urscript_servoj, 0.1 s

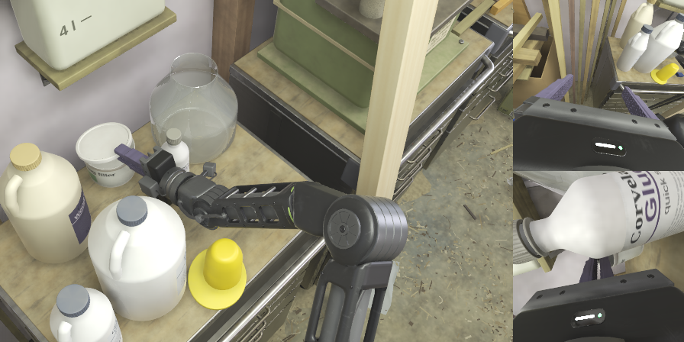R joints -53 -26 -112 115 149 30 77, 386 -747 116, 72 -64 -27, -20 18 -96, 8. L joints -15 -24 5 143 40 31 109, 376 -1 228, 42 -70 -57, -84 -54 3, 110. Torso joints 582. Camera 226 -75 1064, -10 -55 -83, -99 4 10
servoj([-0.9226, -0.4511, -1.9552, 2.0137, 2.5931, 0.5266, 1.3525]) # right
rq_move(235) # right
servoj([-0.2542, -0.4142, 0.0822, 2.5008, 0.6899, 0.5381, 1.8952]) # left
rq_move(0) # left
set_torso([0.582])

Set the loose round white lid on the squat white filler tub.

servoj([-0.9101, -0.4493, -1.9499, 2.0240, 2.5869, 0.5330, 1.3559]) # right
rq_move(255) # right
